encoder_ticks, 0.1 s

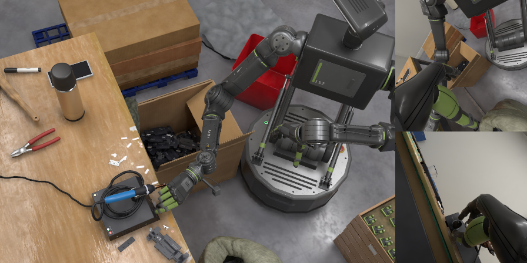R joints 37 30 -25 76 -38 -36 40, 710 -407 779, 63 -61 -48, 70 18 69, 14, tips 15 27 124, 15 67 125, 6 44 74, -10 40 66, -22 39 59. L joints 111 2 -85 63 130 -93 -83, 436 -78 958, 26 0 -97, 82 53 22, 96, tips 15 12 123, 21 -106 124, 4 -107 126, -13 -107 122, -28 -104 102. Torso joints 223. Camera 1244 -155 2335, -48 -13 -87, -36 93 5
2469,2392,1768,2908,1612,1634,2507,14,15,27,124,15,67,125,6,44,74,-10,40,66,-22,39,59,3310,2074,1078,2770,3528,985,1107,96,15,12,123,21,-106,124,4,-107,126,-13,-107,122,-28,-104,102,223

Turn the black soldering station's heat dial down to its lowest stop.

2472,2391,1766,2907,1614,1632,2504,14,15,27,124,16,67,125,6,44,73,-10,40,66,-22,39,59,3309,2074,1078,2770,3528,985,1107,96,16,12,123,21,-105,124,4,-107,125,-13,-107,121,-28,-104,103,223
